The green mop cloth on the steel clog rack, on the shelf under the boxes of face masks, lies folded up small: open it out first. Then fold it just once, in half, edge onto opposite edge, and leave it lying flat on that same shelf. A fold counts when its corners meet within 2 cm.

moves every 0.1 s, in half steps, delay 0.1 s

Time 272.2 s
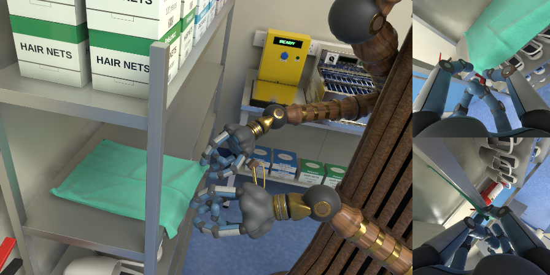C533 R521652449423541451553500415001t500534622i514499679m500554679r496500673e675601499 L519649392410541515517500599023t500522677i538500679m500479679r518500634e673646337

Lm500492500r490500514
Lm500492499r489500513
Lm500492499r488500513
Lm500492499r487500512
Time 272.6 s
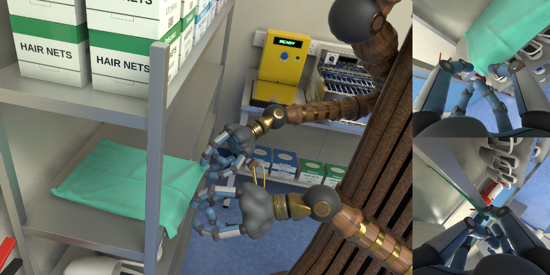C533 R521652449423541451553500415000t500534622i513499679m500554679r496500673e675601499 L519649392410541515517500599045t500535679i538500679m500470679r506500650e673646337

Lm500491499r487500512
Lm500490500r486500511
Lm500489500r485500510
Lm500487501r484500510
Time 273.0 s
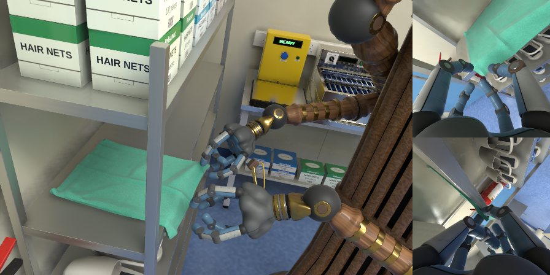C533 R521652449423541451553500415001t500534622i513499679m500554679r496500673e675601499 L519649392410541515517500599056t500535679i538500679m500459678r490500665e673646337

Lm500490501r484500509
Lr483500508
Lr485500506
Lr486500504
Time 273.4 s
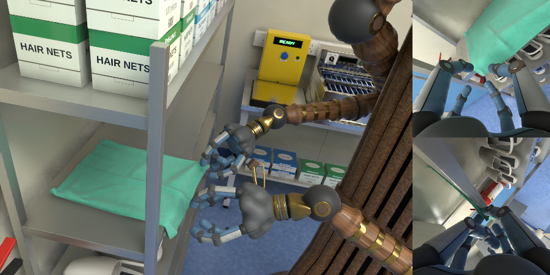C533 R521652449423541451553500415000t500534622i513499679m500554679r496500673e675601499 L519649392410541515517500599066t500535679i538500679m500449679r474500674e673646337

Lr486500503
hold
hold
hold
